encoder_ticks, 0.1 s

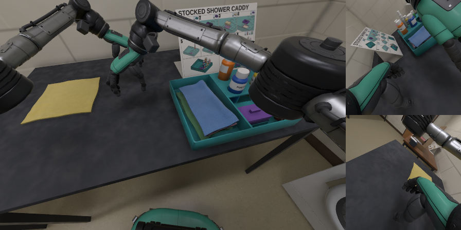R joints 105 -7 -84 49 118 -74 -56, 512 194 115, -1 1 -100, -34 94 1, 72, tips 15 3 124, 21 90 126, 4 90 125, -13 91 121, -27 91 109. L joints 102 34 -77 41 114 -82 -64, 679 250 116, 0 -1 -100, -34 94 -1, 72, tips 15 -3 125, 21 -90 125, 4 -90 125, -13 -91 122, -28 -92 108. Torso joints 171. Base. Head 6 37. Camera 180 7 389, 64 8 -76, 10 -99 -2
3241,1966,1094,2609,3396,1209,1410,72,15,3,124,21,90,126,4,90,125,-13,91,121,-27,91,109,3213,2436,1173,2512,3342,1120,1319,72,15,-3,125,21,-90,125,4,-90,125,-13,-91,122,-28,-92,108,171,0,0,2048,2113,2472

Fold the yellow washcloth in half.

3242,1959,1094,2602,3395,1208,1410,72,15,3,124,21,90,126,4,91,125,-13,91,121,-27,93,108,3212,2438,1174,2509,3343,1119,1315,72,15,-3,125,21,-90,125,4,-90,125,-13,-91,122,-28,-93,108,171,-1,16,2048,2112,2472
